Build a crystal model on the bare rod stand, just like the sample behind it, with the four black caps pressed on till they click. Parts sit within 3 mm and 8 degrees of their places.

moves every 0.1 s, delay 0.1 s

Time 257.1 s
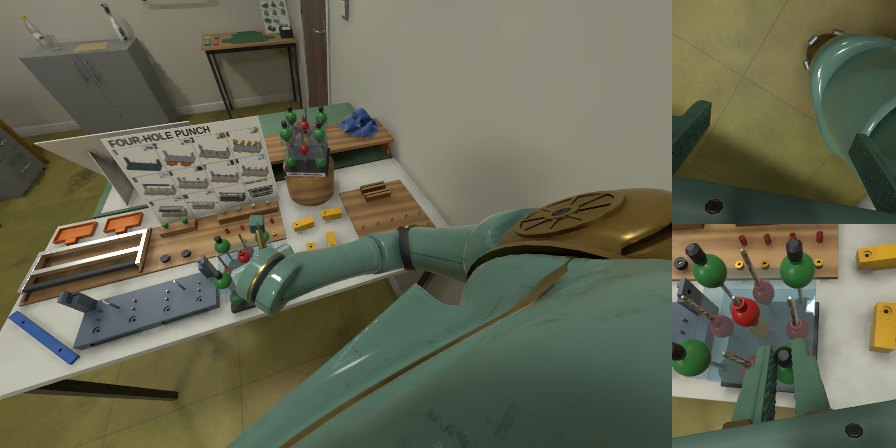C551 R458615315464574557585500553014e538599314 L426669188500600500579500561110e423572129 E462551

hold
hold
R501498500
R501489500
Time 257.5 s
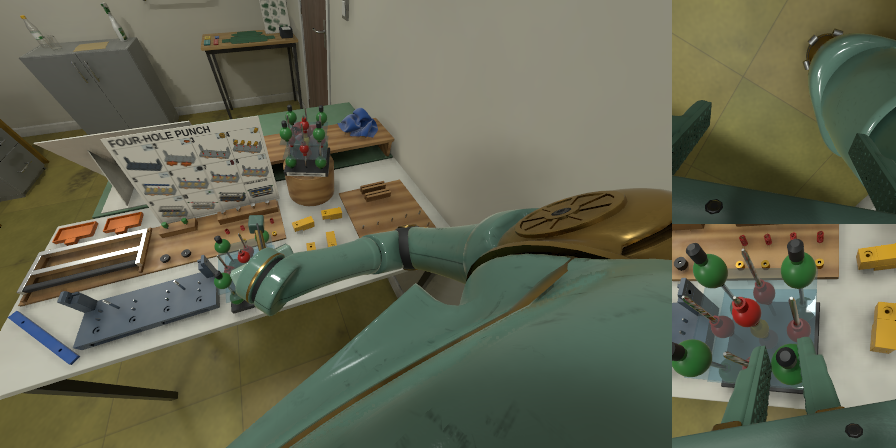C551 R457615315464574557585500553023e538599314 L426669188500600500579500561110e424572129 E462551

R501476499500500500514
R505467491
R508462483500500501522e480529443
R510468482e479531423
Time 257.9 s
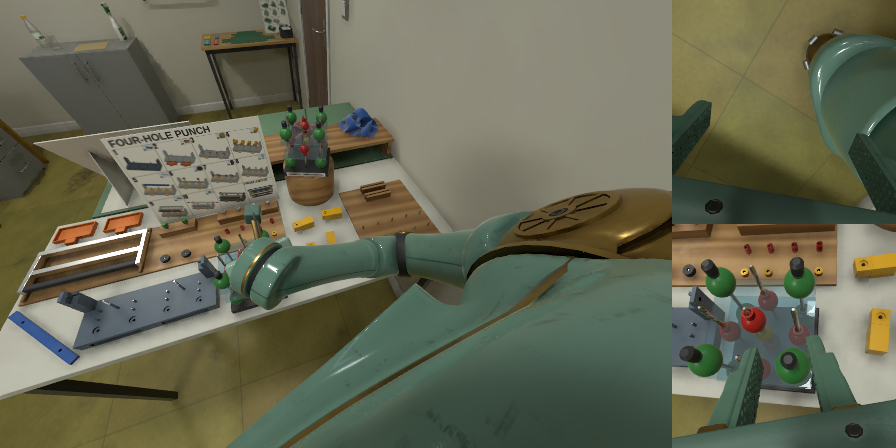C551 R458606314464575556584500554037e535602309 L426669188500600500579500561110e424572129 E462551

R511479486e483521429
R508489493501501499500e490509457
hold
R501500500
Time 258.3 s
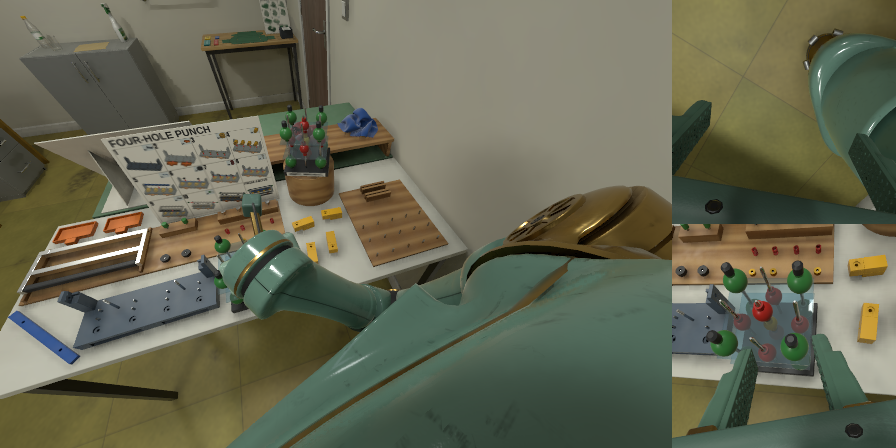C551 R462596308464575556584501554045e528611283 L426669188500600500579500561110e423572129 E462551

hold
hold
hold
hold
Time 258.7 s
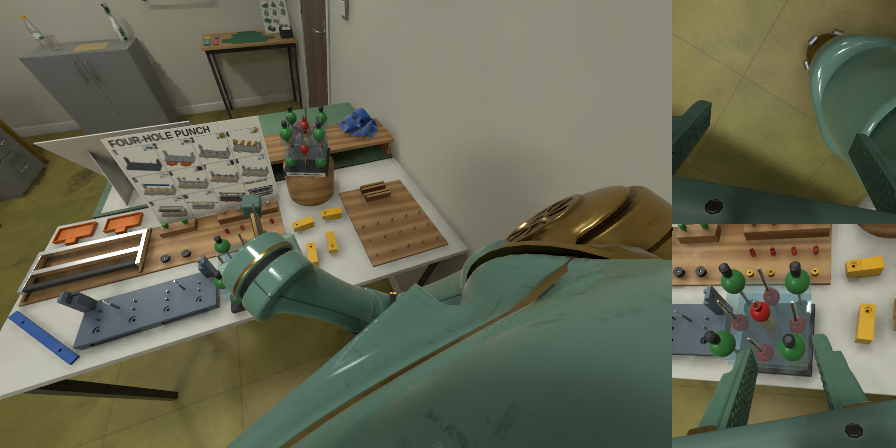C551 R462596308464574557585500553045e528611282 L426669188500600500579500561110e423572129 E462551

hold
hold
hold
hold
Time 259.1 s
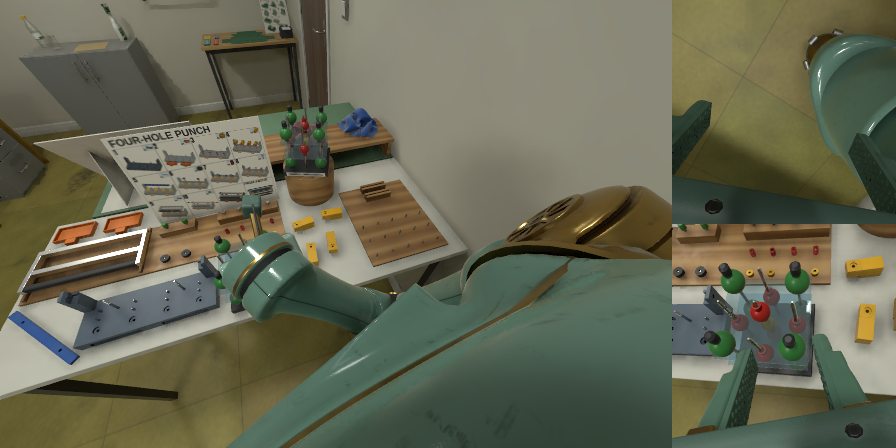C551 R462596308464574557585500553045e528611282 L426669188500600500579500561110e423572129 E462551

hold
hold
hold
hold
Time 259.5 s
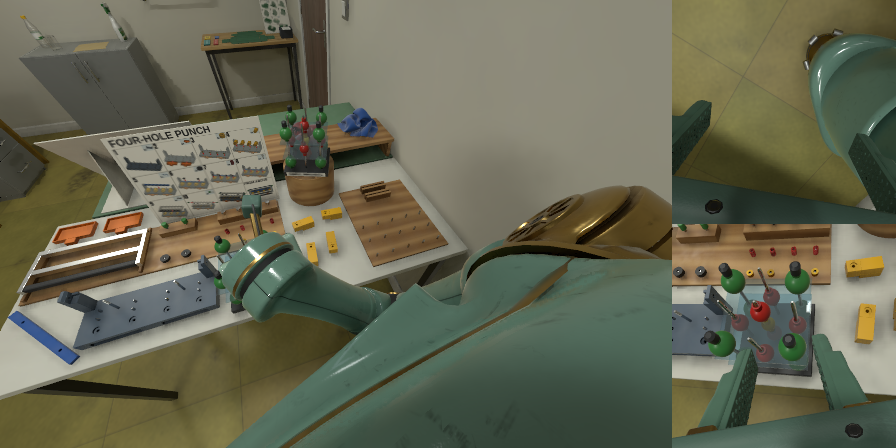C551 R462596308464574557585500553045e528611282 L426669188500600500579500561110e423572129 E462551

done
